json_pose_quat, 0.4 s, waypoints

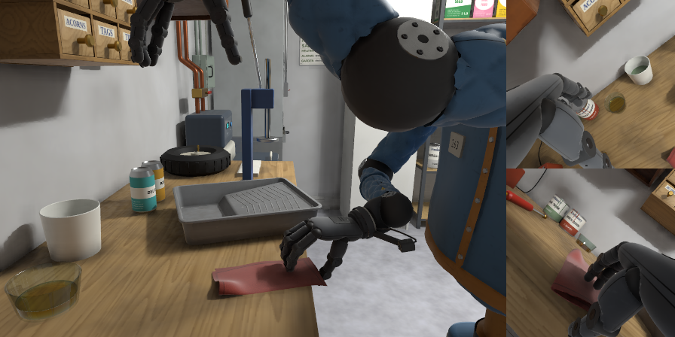R 414 5 5, 56 14 -82, 78 26 57, 57, tips 17 2 124, 26 76 125, 6 74 125, -15 77 121. L 582 138 394, 0 0 -100, -100 0 0, 96, tips 17 13 122, 29 -106 123, 6 -107 125, -18 -107 121. Camera 460 645 365, 7 -97 -24, -100 -7 -1
{"right": {"position": [0.414, 0.005, 0.005], "rotation": [0.194, 0.563, 0.769, 0.231], "gripper": 0.057, "thumb": [0.017, 0.002, 0.124], "index": [0.026, 0.076, 0.125], "middle": [0.006, 0.074, 0.125], "ring": [-0.015, 0.077, 0.121]}, "left": {"position": [0.582, 0.138, 0.394], "rotation": [0.001, -0.707, 0.707, 0.000], "gripper": 0.096, "thumb": [0.017, 0.013, 0.122], "index": [0.029, -0.106, 0.123], "middle": [0.006, -0.107, 0.125], "ring": [-0.018, -0.107, 0.121]}}

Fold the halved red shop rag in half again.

{"right": {"position": [0.409, 0.003, 0.007], "rotation": [0.194, 0.563, 0.770, 0.232], "gripper": 0.049, "index": [0.025, 0.068, 0.125], "middle": [0.006, 0.065, 0.125], "ring": [-0.014, 0.067, 0.121]}, "left": {"rotation": [0.000, -0.707, 0.707, 0.001]}}
